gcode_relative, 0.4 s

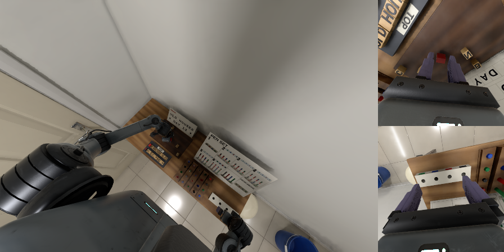R 159 -260 139, 0 0 -100, 0 100 0, 94. L 317 306 55, 0 0 -100, 84 54 0, 34. Base. Head 37 69. Camera 205 34 970, 29 22 -93, 60 -80 0

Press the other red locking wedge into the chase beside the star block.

T2 G91 G1 X-0.6 Y1.8 Z-14.1
